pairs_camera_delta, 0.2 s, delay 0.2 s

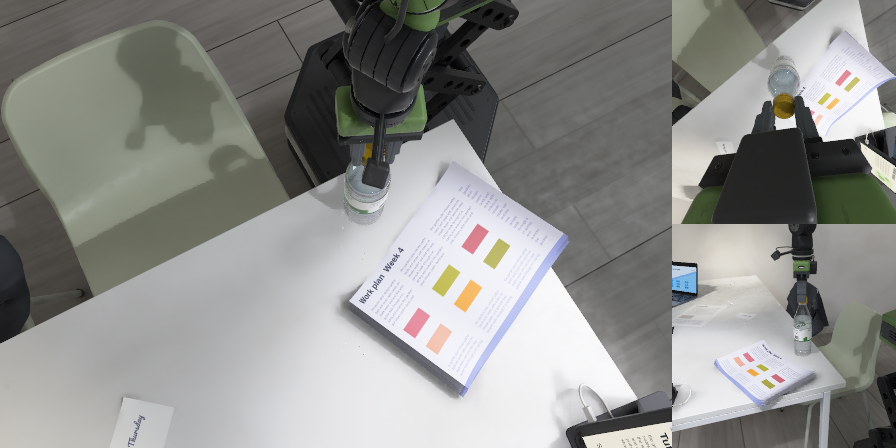R 46 -92 780, -2 32 95, 100 -7 5, 30. Camera 1671, 1 -31 -95

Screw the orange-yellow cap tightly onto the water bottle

position x=+0 y=-1 z=+2 rotation rx=+0.6 ry=+0.8 rz=+0.8 grip=+28
